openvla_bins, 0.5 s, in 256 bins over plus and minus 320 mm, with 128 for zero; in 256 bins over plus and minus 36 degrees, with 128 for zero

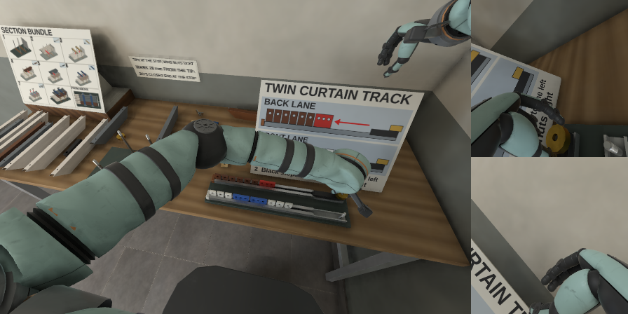R 341 -206 422, 4 45 89, 10 -89 44, 26, tips 13 20 105, 18 58 106, 4 59 105. L 311 105 542, 2 63 78, -83 44 -34, 8, tips -5 -24 104, 29 -53 105, 6 -38 58. Base. Head 12 46. Camera 549, -2 -62 -78

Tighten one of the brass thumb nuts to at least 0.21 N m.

128 128 128 128 128 128 82 128 128 128 128 128 128 128 128 128 128 128 128 128 128 128 51 135 128 128 122 127 128 128 128 128 128 128 128 128 128
